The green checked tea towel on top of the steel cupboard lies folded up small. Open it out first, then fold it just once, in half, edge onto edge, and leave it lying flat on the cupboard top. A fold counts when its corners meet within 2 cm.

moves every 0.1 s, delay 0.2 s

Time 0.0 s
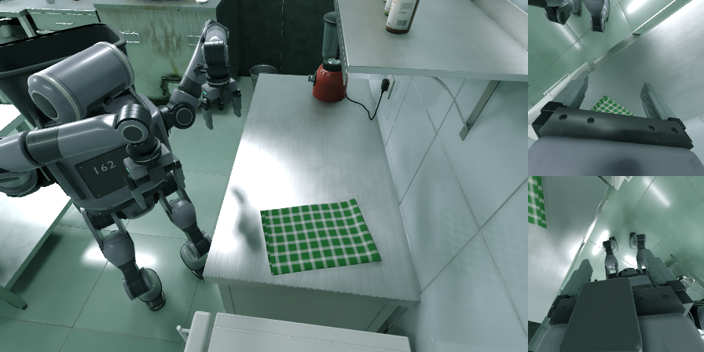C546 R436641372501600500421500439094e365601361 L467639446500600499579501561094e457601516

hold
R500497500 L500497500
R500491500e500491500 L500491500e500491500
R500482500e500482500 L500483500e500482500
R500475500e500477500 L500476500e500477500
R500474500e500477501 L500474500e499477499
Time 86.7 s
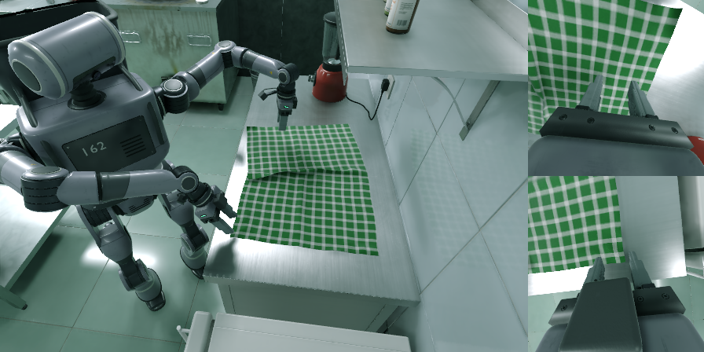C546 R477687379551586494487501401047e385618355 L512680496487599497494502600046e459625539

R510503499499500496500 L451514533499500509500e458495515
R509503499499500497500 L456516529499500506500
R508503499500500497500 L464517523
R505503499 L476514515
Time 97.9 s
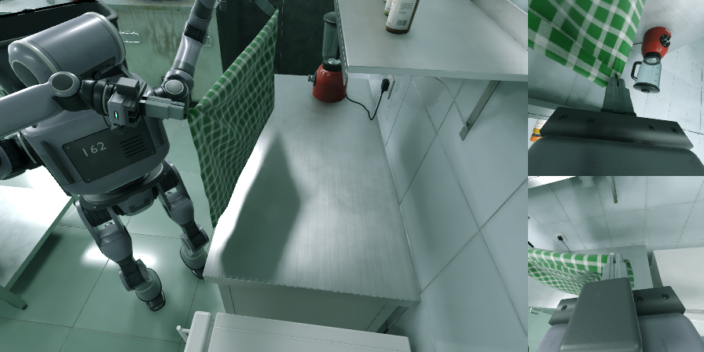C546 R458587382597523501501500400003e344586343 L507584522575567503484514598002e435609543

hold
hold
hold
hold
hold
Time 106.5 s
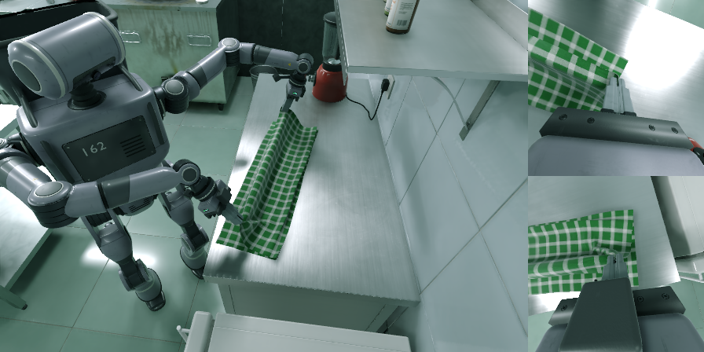C546 R484676376562577485477500403003e385627353 L524678520473596501501500600002e468623533

R525481492497497482500 L522481494501496492500
R523482493497497482500 L521483494500497492500
R516488495498497488500 L514489496500497494500
R507496498
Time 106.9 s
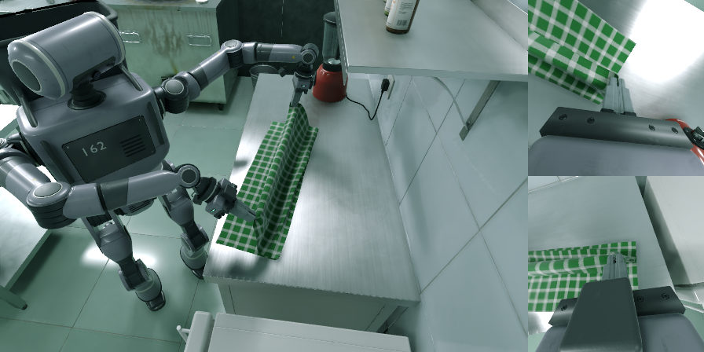C546 R494668373580558485482500402003e384628352 L533670517483599499494500600002e471624530

R494507501501498506500 L493508503500500502500
R484516504502499514500 L483517506500501505500
R479521506502499518500 L477522507500502506500
R477523507502499518500 L476522507500503507500
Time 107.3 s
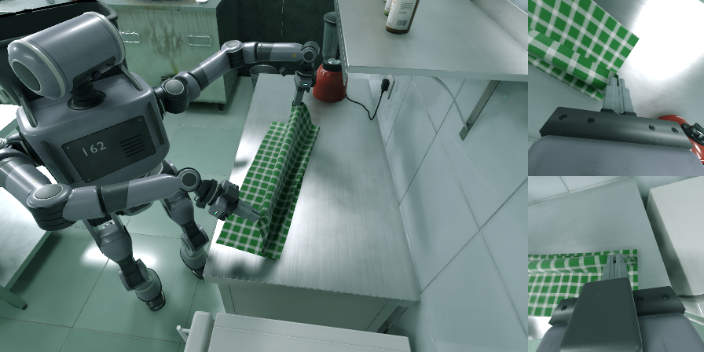C546 R494669373579560488484500401003e384629352 L532671517483599499493500600002e471624530

R476522507502500517500 L476521507499504508500
R477521507502500515500 L478519507499505508500
R482516506502500512500 L482515506500504506500
R487512504501500508500 L488510504500503505500
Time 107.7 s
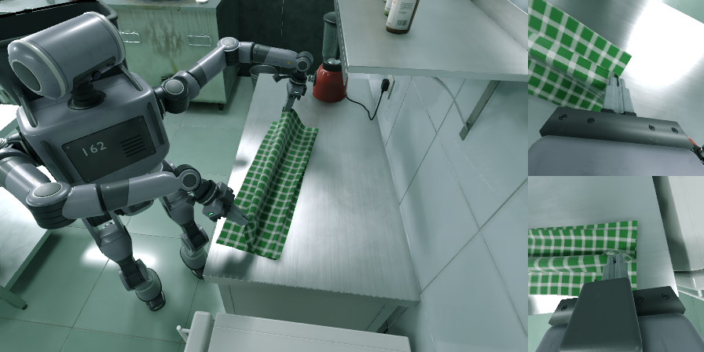C546 R484679376560579491485500401003e384628352 L521681521473596500499500600002e466622534

R494506501500500504500 L494505502
R498502500
hold
hold
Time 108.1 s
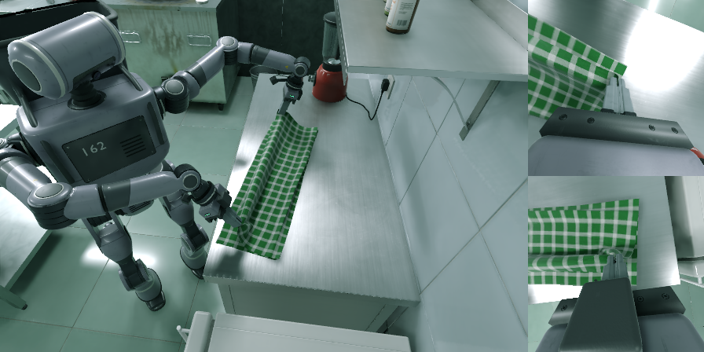C546 R480683377554584492485500401003e384628352 L518684522468595501502500600002e465622534

hold
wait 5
R499500500
R497501501501501502500
R494501501501502504500 L499501500
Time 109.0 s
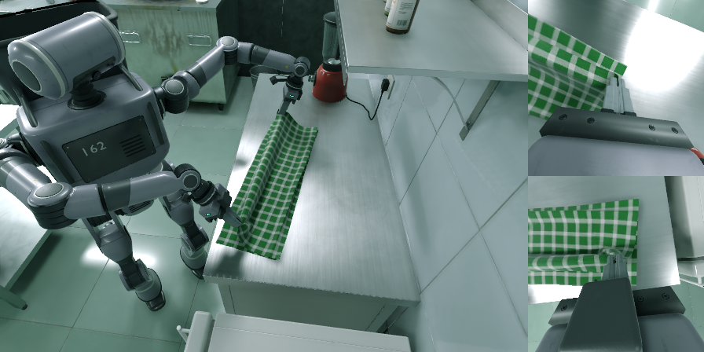C546 R480682377554583492485500401003e384628352 L518683522468595501502500600002e465622534

R490501503501502506500 L499502501
R487501504501503507500 L498502501
R488502504501503507500 L498502501
R491502502501502505540 L499502501500500500540
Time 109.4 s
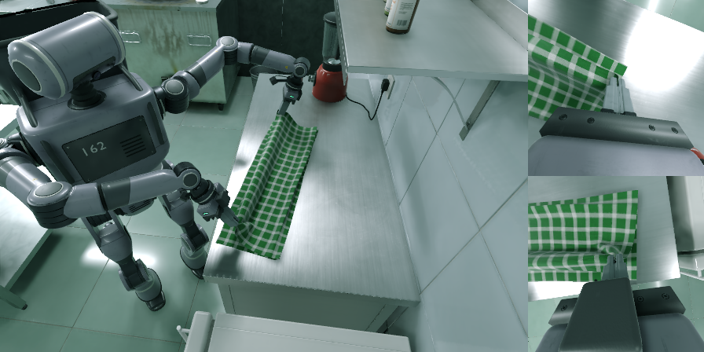C546 R476683378548587492482500402003e385627353 L518684522468595501502500600002e465622534

R496501501500501502540 L500501500500500500540
R498500500500500501540 L500500500500500500540
R500500500500500500537 L500500500500501500538
R500500500
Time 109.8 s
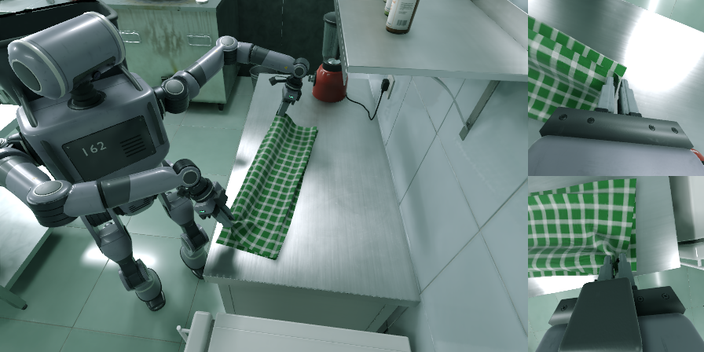C546 R474683379544590491480500402043e385627353 L518685522468595501502500600042e465622535

R500500500500500500500
hold
hold
hold
hold
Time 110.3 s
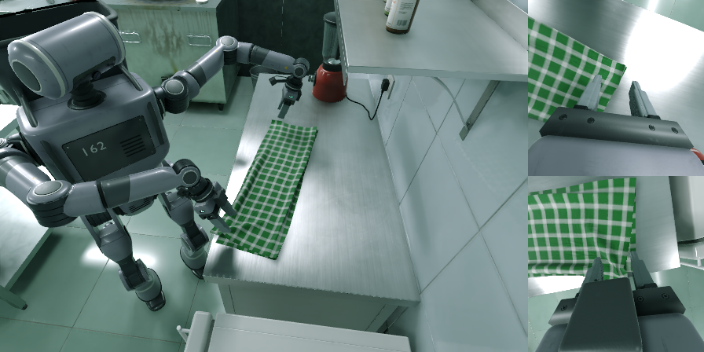C546 R474683379544590491480500402051e385627353 L518685522468595501503500600051e465622535

R497502500501499501475 L501496494500500500486
R493504500502499502500 L502492487
R488507498504498504500 L502488475e506505497
R484508498505497505500 L503487464501499500500
R484508498505497505500 L504490452501496498500
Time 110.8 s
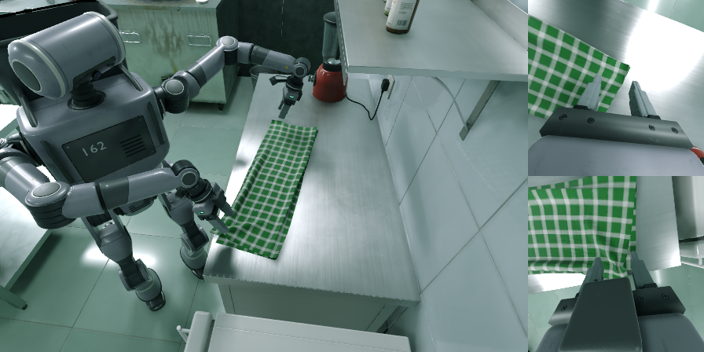C546 R471685379541591495482502402044e383628351 L518682517468595501503500600047e466622534

R485507499505498504500 L503494444502493497500
R487506500504498504500 L501497439503489495500
R488505500503498503500 L500498437504485493500
R490503500503498503500 L500498437505481491500
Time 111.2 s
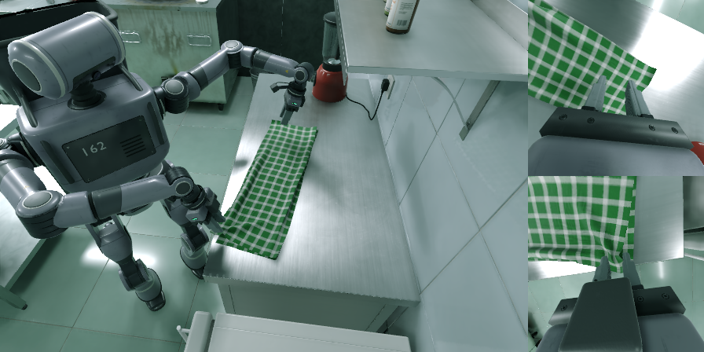C546 R465688378536593502485508401026e380630347 L519679494472596501493497600037e472625530

R491503500503499502500 L499498437505478491500
R493503500502499502500 L499499438504476491500
R495503500502499502500 L498499438503476491500
R496503500 L498499437502477492500
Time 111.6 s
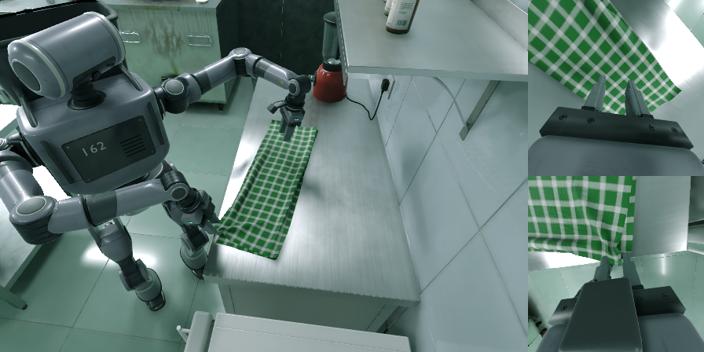C546 R461689378532594507487511402026e378631344 L519678468484599502464492593037e481629522

R497505500 L498500438501478494500
R499506500500500501500 L497501438500480495500
R500506501 L497501438500481496500e521515453
R500506501 L496503438500482496500e518512449
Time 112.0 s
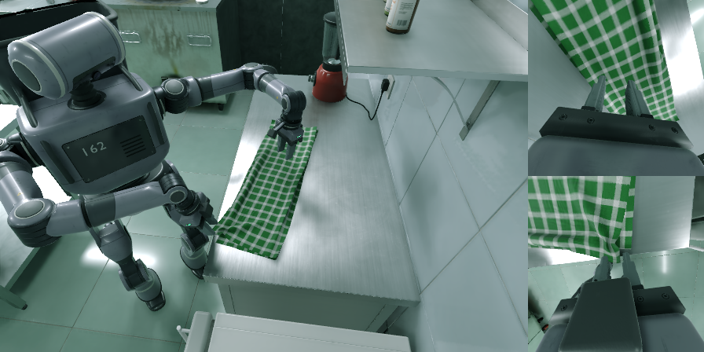C546 R460691378531595508487512402026e377632344 L518678442492600501436494577037e491638505

R500506500 L496504438500482496500e514511447
R500506500 L496507438500483497500e510510445
R501507501 L496508438500483497500
R501507501500500501500 L496508439500483497500
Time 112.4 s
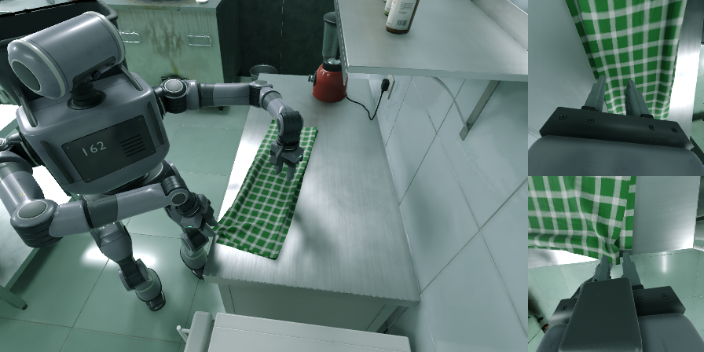C546 R460693378531595508487512402026e378633344 L516680416496600501419497558037e497642483

R501507501 L496509440499484497500
R501507500 L496509447499486498500
R501506501 L497508456499488499500
R501504501 L498505469499491499500
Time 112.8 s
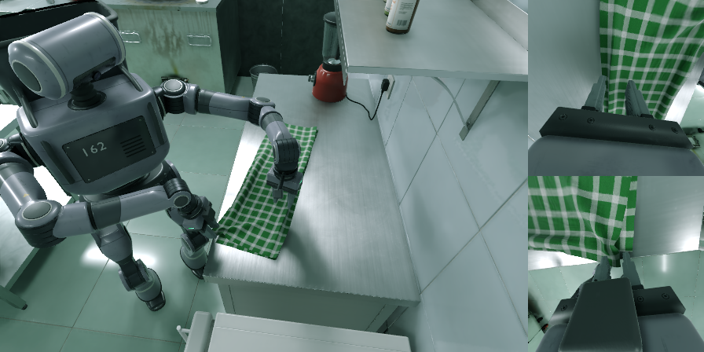C546 R461697379530595508487512402026e379635345 L514683392499600501408499538037e496644459

L499504480499494499500
R500501500 L500502490
hold
hold
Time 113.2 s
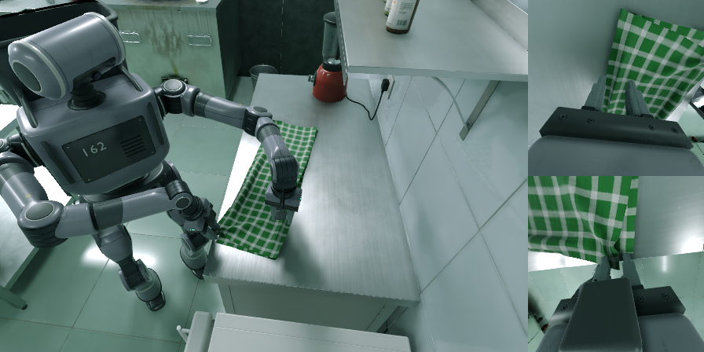C546 R461698379530595508487512402026e379636345 L513685382500600500404500529037e494644450

hold
hold
R500500500500500500475 L501502505
L501503510500501500500
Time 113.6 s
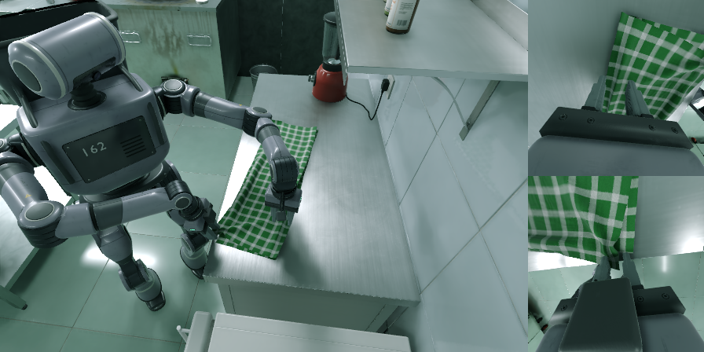C546 R461698379530595508487512402026e379636345 L513685382500600500404500529037e494644450

L502506516500502500500
L503510519500503500500
L503514519
L503517517500501501500
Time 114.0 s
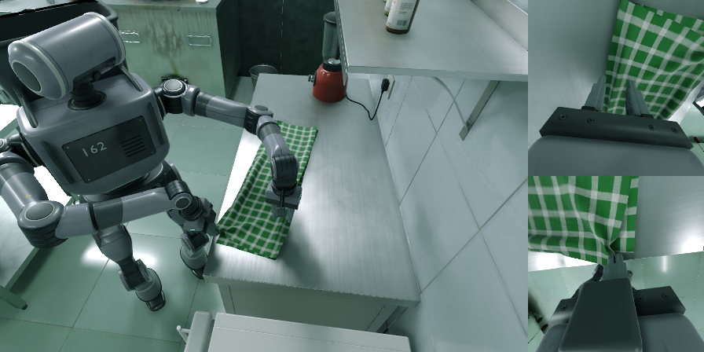C546 R461698379530595508487512402002e379636345 L514688388500600500405500532037e495646456

L502520513500501501500
L502521509
L501518505
L501514502
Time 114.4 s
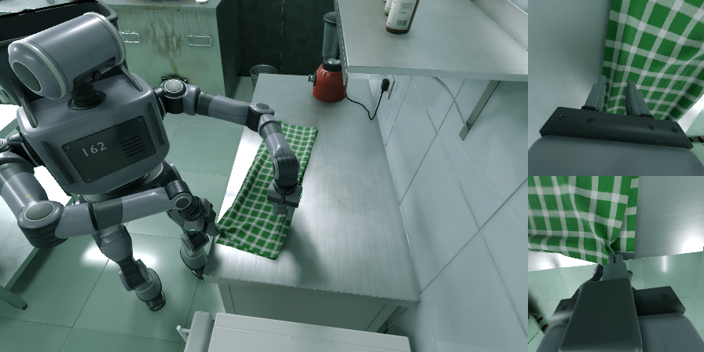C546 R461698379530595508487512402002e379636345 L515695393499600500406500533037e496649463

L500507500
hold
L500500500
hold
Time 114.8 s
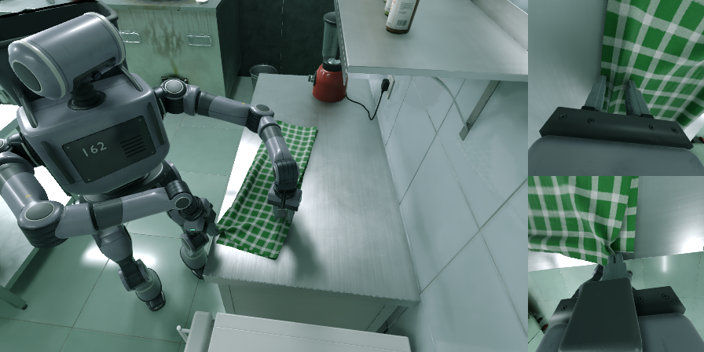C546 R461698379530595508487512402002e379636345 L515699394500600500406500533037e496651463

L500500500500500500464
hold
hold
hold
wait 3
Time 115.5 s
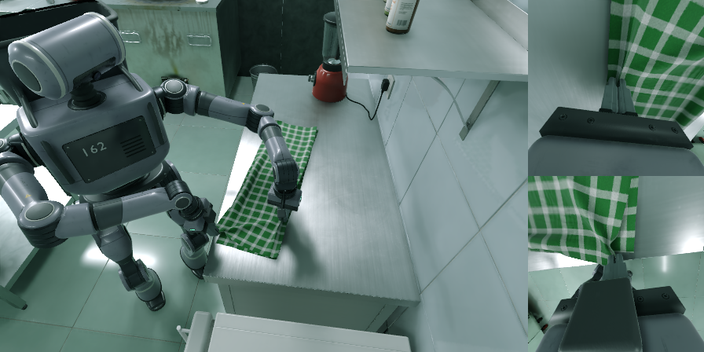C546 R461698379530595508487512402002e379636345 L515699394500600500406500533002e496651463

hold
R501496500 L500499500
R501492500 L501497500
R502488500501501500500 L502495500
R503487499501502500500 L502494499
R505487498501503500500 L503495498
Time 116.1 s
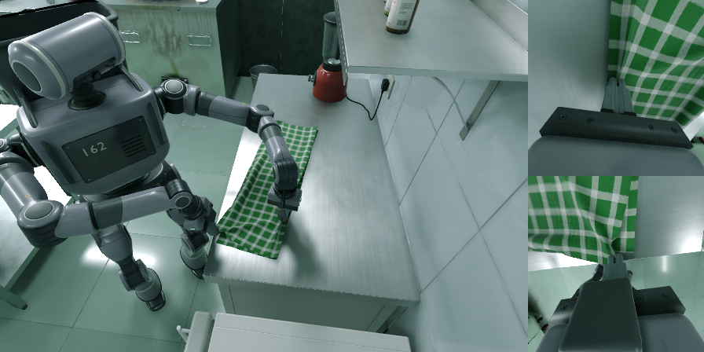C546 R461696379530595508487512402002e379634345 L515698394500600500406500533002e496650463

R507488499501503500500 L505496498
R508489498501503501500 L508497499
R509490496501504501500 L510498498500499499500
R509493496501504500500 L510499498
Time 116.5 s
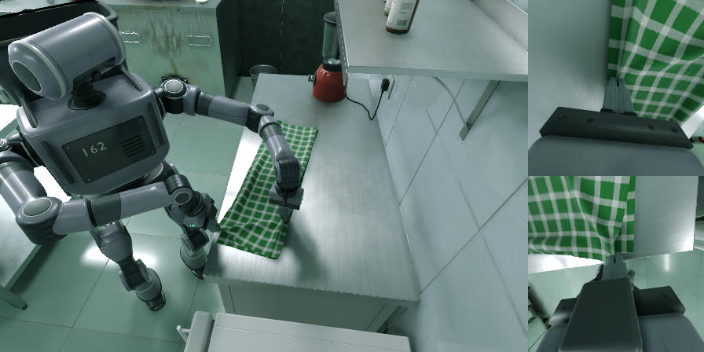C546 R463690378530595509483514402002e380632347 L517696393499600500406500533002e496649462

R507495497501504500500 L509499498500499500500
R504497498
L502500499
hold
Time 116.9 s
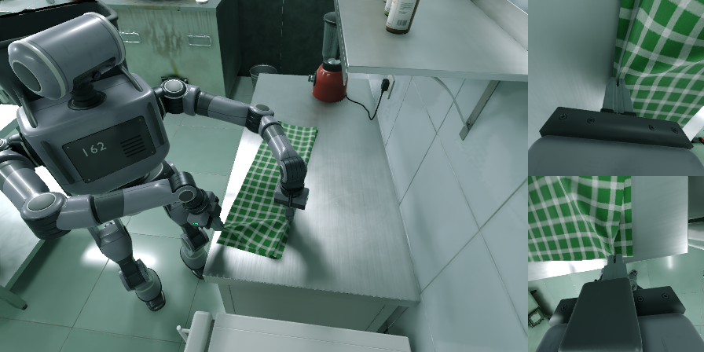C546 R466687377530595508478515404002e382632349 L521696393500600500405500532002e496648460

hold
hold
R500504499503500500500
R501507498506500500500 L499501500
R501510496509500499500
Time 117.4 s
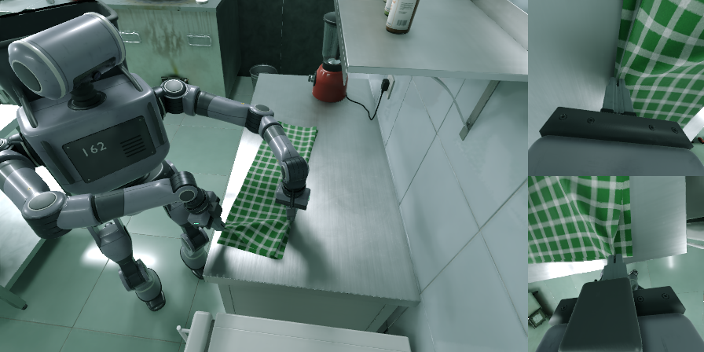C546 R467687377530595509478516404002e382632349 L521696392500600500405500532002e496649460

R501511496511500499500 L499502500
R500512496512500499500
R501511497512500500500 L499502501
R501510496511500500500 L499502501
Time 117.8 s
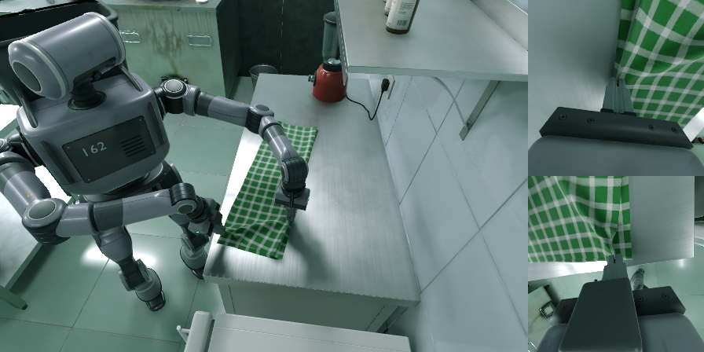C546 R467692376531593522478529407002e379639346 L520696392500600500405500532002e496649460

R501508497510500499500
R500505498
R500502499502501500500
R500500500
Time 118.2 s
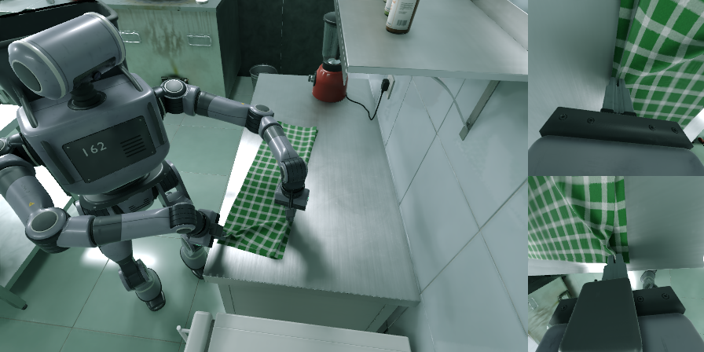C546 R467696374531588535478543412002e378644346 L520697393500600500405500531002e496649460

hold
hold
hold
R499498498
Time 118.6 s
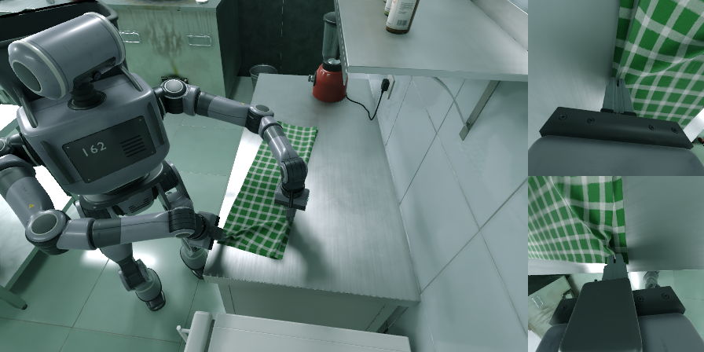C546 R467696374531588536478543413002e378644346 L520697393500600500405500532002e496649460

R499496497500499500532 L500500500500500500538
R499496497
hold
hold
hold
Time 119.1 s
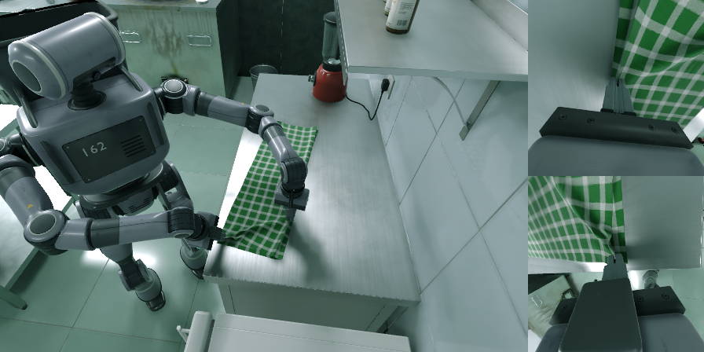C546 R467695373531588536478543412002e378644345 L520697393500600500405500531016e496649460

hold
hold
R499497498 L500497500
R498493496 L500492500
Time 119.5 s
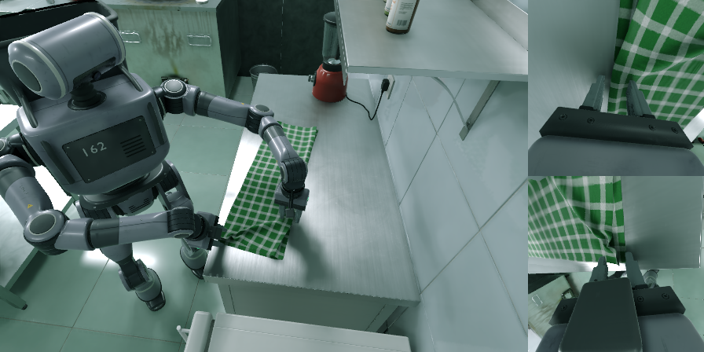C546 R467695373531588536478543412034e378644345 L520697393500600500405500532040e496649460

R497486495 L500484500
R497482495499501500500 L499479500
R498481496495501500500 L498477500
R499483497490501500500 L497478501
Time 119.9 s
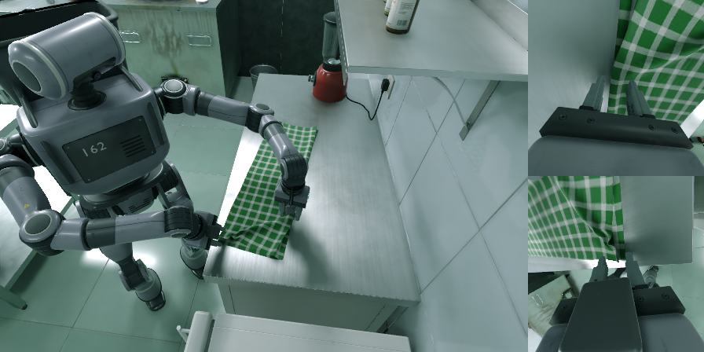C546 R466690371531588535478543412034e377641344 L520691393500600500405500532040e496647460

R499485499487502499500 L496480502
R500487499485503499500 L495482502
R500491499487503499500 L496487501
R500494500491501499500 L497492500
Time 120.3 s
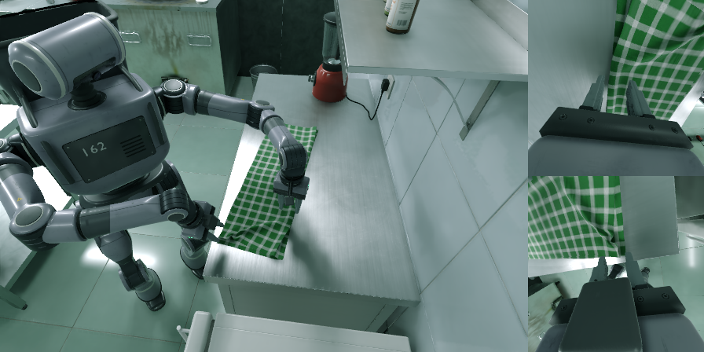C546 R465683370533593519475527407034e377633343 L518683393500600500405500532040e497644460

R500497500496500500500 L499496500
hold
L500500500
hold
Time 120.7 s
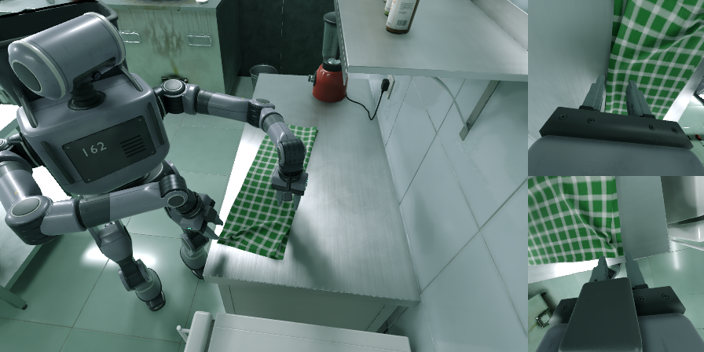C546 R465681370533594510475520405034e377630344 L518680393500600500405500532040e497643460

R501501501500500500466 L500501499500500500496
R502502503499501499500 L499501495
R503504505498501499500 L498501488
R505507507497501499500 L496502481500501499500
R506509508496501500500 L495504476500502499500
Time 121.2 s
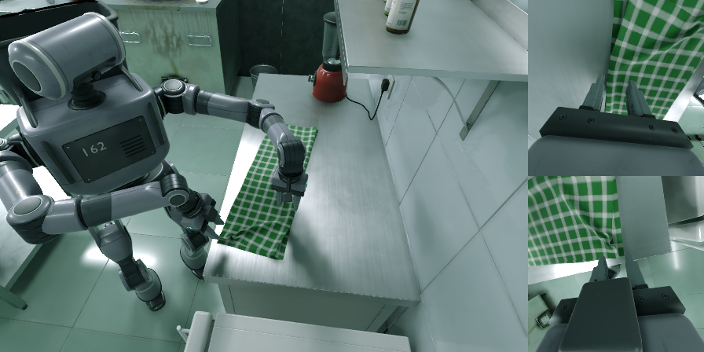C546 R466682371534594509474518405034e378630345 L517681391500600500405500532040e496643458

R506510509495501500500 L494506474500503500500
R506509509495501499500 L494507474500502500500
R505509508496500499500 L493507475500502499500
R503510506497500500500 L492507475500502499500
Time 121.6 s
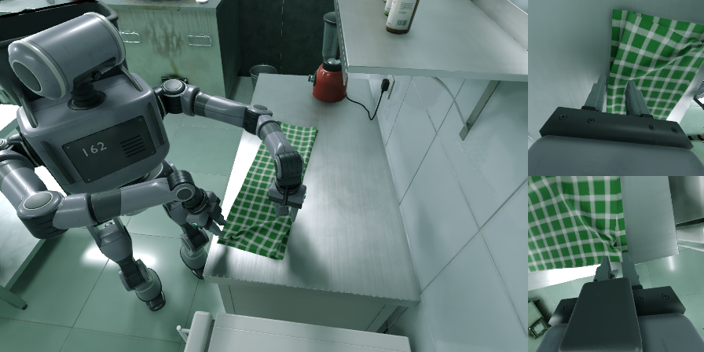C546 R469686375535594502473512405000e382630349 L515683381500600500406500535036e493643448

R503510505497501501500 L492508475500502500500
R502509504496501501500 L491510476500502500500
R501511503497501502500 L491512479500503500500
R500514499498500502500 L492515481500503500500
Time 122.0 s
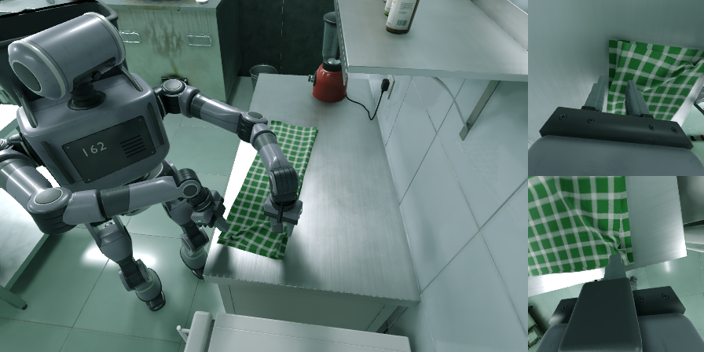C546 R470690377534594497472507404000e384631352 L511687370500600501407500537036e489642438

R498516491500500503500 L494520486500502500500
R496516485500500504500 L496523491499502499500
R496512487500500503500 L499520496
R498507493500500502500 L500515498
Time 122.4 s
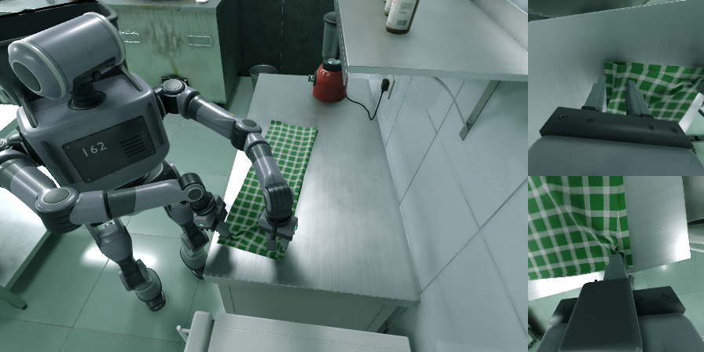C546 R469696374530595496471505404000e385634353 L509694364500600501409500540036e485645432

L500509500
hold
hold
R500501500
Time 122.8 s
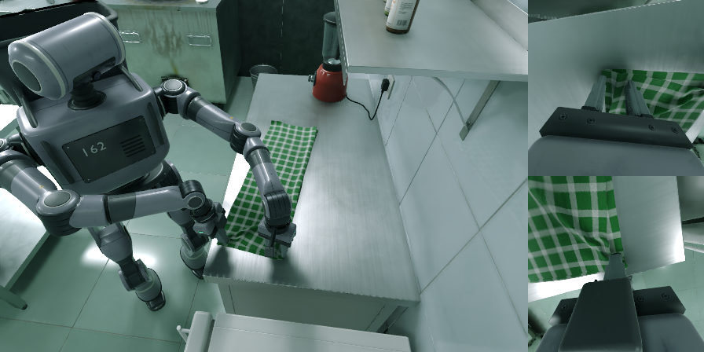C546 R469698372528596496471504404000e385635353 L508699364501600500409501541036e485647432

hold
R500502500 L501499499501500501500
L503499498501500501490
L502499498500500501464
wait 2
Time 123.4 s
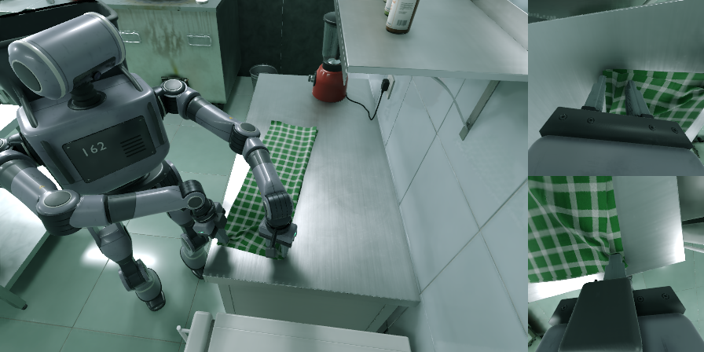C546 R469698372528596496471504404000e385635353 L509698364500600501409499541036e484646431

R500503500
hold
L501500500
L503499499
L505497497
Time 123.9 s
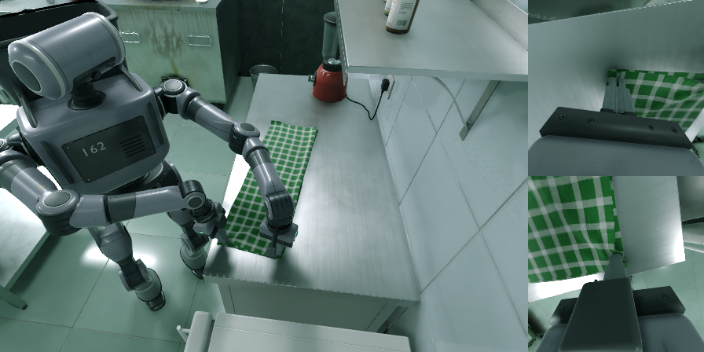C546 R469698372528596496471504404000e385635353 L509698364499600500409499541003e484646431

L506496496500497500500
L507496496500494500500
L508497496500493499500
L508498495500493499500
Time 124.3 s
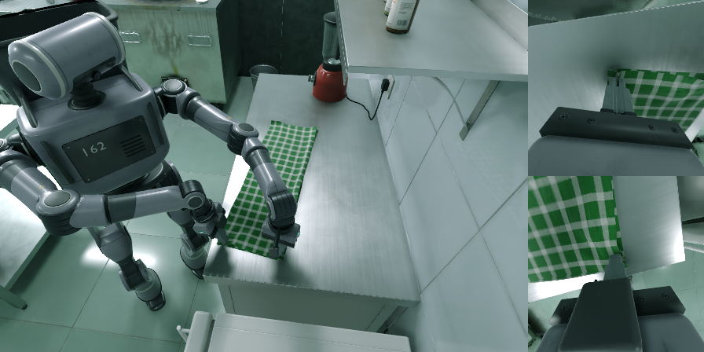C546 R469698372528596496471504404000e385635353 L511697363499600500408499538003e482644428

L506499497
hold
hold
L502502501499499499500
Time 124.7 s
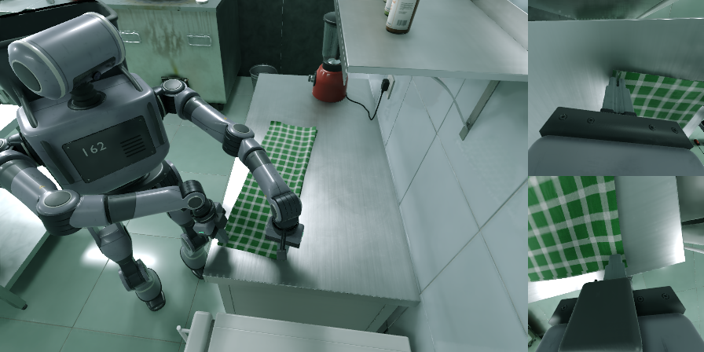C546 R469698372529596496471504404000e385635353 L513696361499600501405499532003e480643425

L501503502499499498534
hold
hold
hold
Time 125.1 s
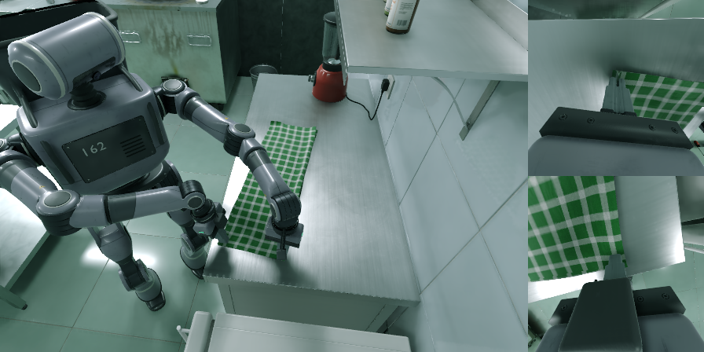C546 R469698372529596496471504404000e385635353 L513697362500600500405500531003e481644427

hold
hold
R499502500 L500500500
R500499500 L500495500
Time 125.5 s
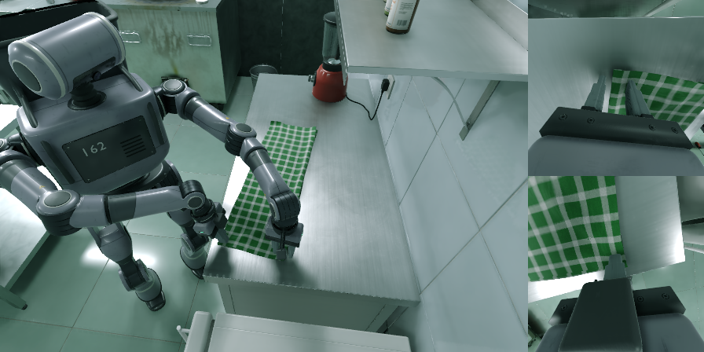C546 R469698372528596496471504404000e385635353 L513697362501600500405501531037e481644427

R500495500 L500487501
R500488500 L499476505
R499481500500500499500 L497467511500501500500
R496479498500500498500 L493463523499502500500
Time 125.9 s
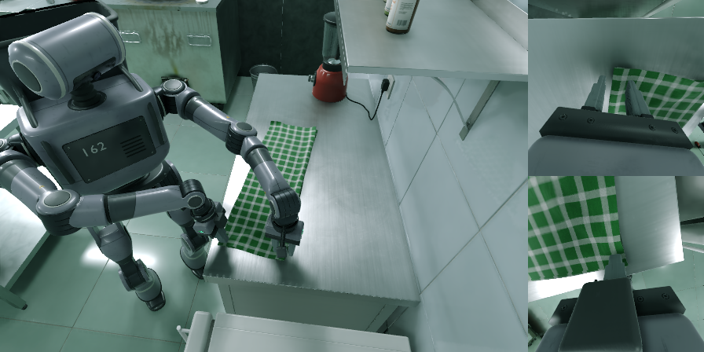C546 R469696372528596496471505404000e385634353 L513692363501600500405501531037e483642428

R494480497 L488465536500502501540
R492482496500499498500 L486469546500503501540
R492483497500499498540 L486474550501504501540e521490553
R491484496500500498540 L486479552501504501530e518482555
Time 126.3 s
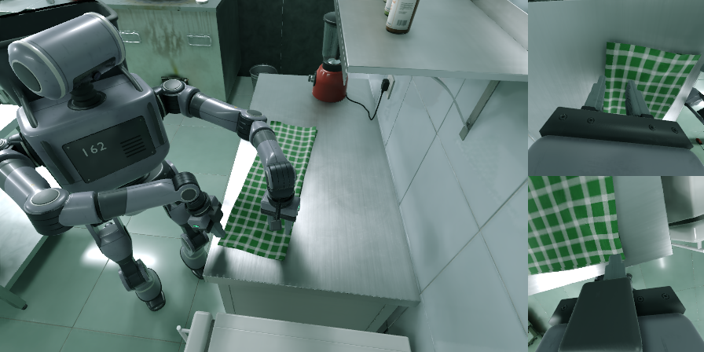C546 R467687371531595496472505404000e382629349 L509677376501600499406501534050e492640444

R492483497500500498540 L486482553501503501500e513483555
R492485497500500499540 L486485555501504501500
R492484496500500499540 L487485556501504501500
R491487496500500499540e495496494 L488488556501504502500e499492554
